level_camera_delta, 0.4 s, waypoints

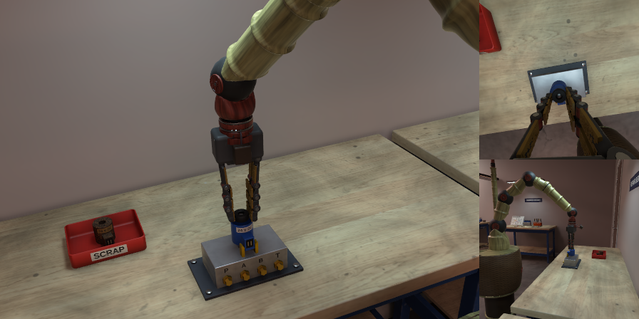R -28 569 875, 0 100 0, 97 0 24, 30. Camera 720, -2 46 89, 100 5 0

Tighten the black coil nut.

R500500500499603501489
